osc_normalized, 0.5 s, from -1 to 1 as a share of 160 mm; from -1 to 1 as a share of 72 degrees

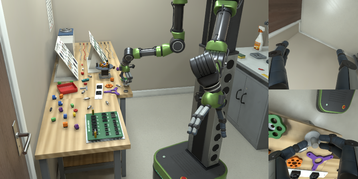R 359 -403 835, -1 17 -99, -17 97 17, 26, tips 0 -22 129, 12 22 131, -12 21 131. L 532 686 1124, 33 34 -88, -94 6 -33, 126, tips 0 75 145, 12 -74 147, -12 -74 147. Base. Camera 1101 1258 1654, -40 -81 -43, -90 44 1

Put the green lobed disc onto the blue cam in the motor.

[-0.001, 0.004, 0.051, -0.007, 0.005, -0.011, 0.58, 0.000, 0.001, 0.007, 0.000, 0.000, 0.000, 0.000, 0.000, 0.000, 0.000, 0.000, 0.000, 0.000, 0.000, 0.000, -1.00, 0.000, 0.000, 0.000, 0.000, 0.000, 0.000, 0.000, 0.000, 0.000, 0.000, 0.000, 0.000]
